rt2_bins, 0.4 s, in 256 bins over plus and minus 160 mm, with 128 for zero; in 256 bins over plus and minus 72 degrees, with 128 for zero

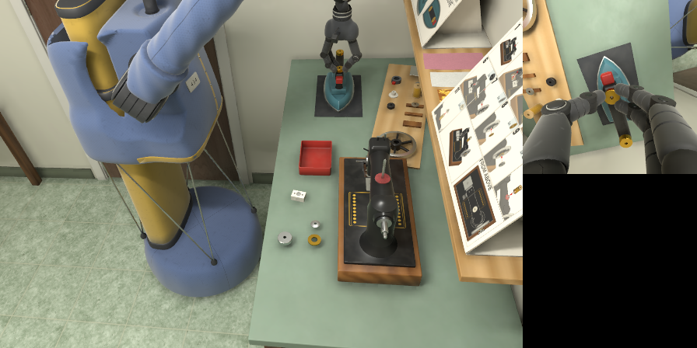R 606 181 937, 0 -1 -100, -96 27 0, 14, tips 0 -19 175, 15 17 177, -15 19 177. Base. Camera 702 -1211 1801, -21 68 -70, 97 21 -9

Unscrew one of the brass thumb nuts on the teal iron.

0 128 129 127 128 128 206 255 128 127 129 128 129 128 128 129 129 128 128 128
